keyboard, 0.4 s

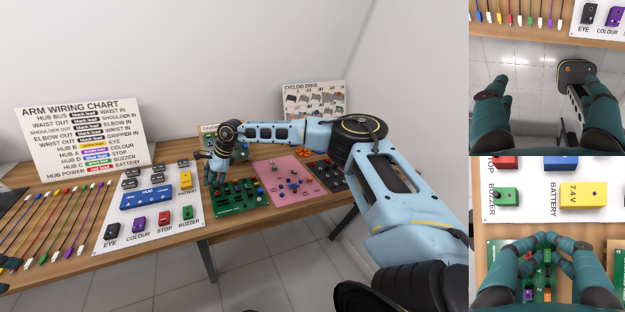R -89 447 393, -36 93 -11, -28 0 96, 0, tips 19 -8 130, 19 5 130, -19 13 131, -19 -12 131. L -434 311 50, 0 100 0, 94 0 35, 112, tips 19 66 131, 19 -66 131, -19 -66 131, -19 66 131. Base. Camera 1301, 0 63 77, 100 0 0

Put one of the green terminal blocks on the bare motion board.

R> d1 f7 e1 l1
